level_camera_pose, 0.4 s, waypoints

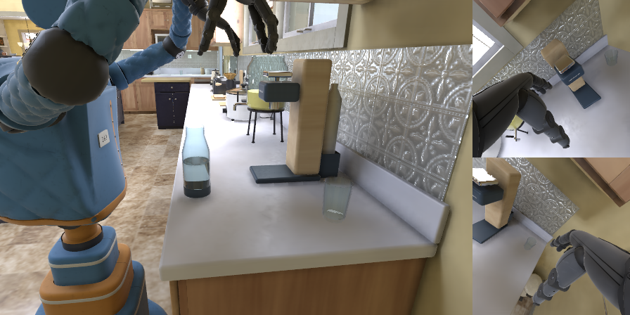R 0 -23 557, 0 100 0, 99 0 14, 96, tips 17 -13 122, 29 106 123, 6 107 125, -18 107 121. L -59 -19 984, 0 100 0, -99 0 -14, 96, tips 17 13 122, 29 -106 123, 6 -107 125, -18 -107 121. Camera 1309, 0 34 94, 100 -1 0
R500494389500600500599500514096t500500500i500500500m500500500r500500500 L485495496500600500401500486096t500500500i500500500m500500500r500500500

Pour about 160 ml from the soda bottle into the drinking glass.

R501494389500600500599500514096 L486495496500600500401500486096
